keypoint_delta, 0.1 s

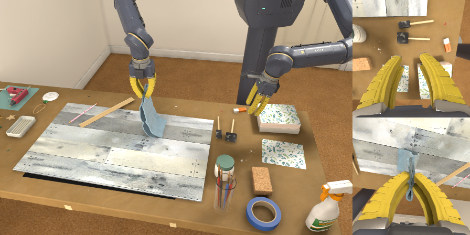R -138 664 927, 0 100 0, -99 0 12, 3. L 308 719 898, -26 97 3, 10 0 99, 42. Camera 1607, -1 65 76, 100 1 0

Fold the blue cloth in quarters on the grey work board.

R495499501495500500504500499 L500500500500500495501500504
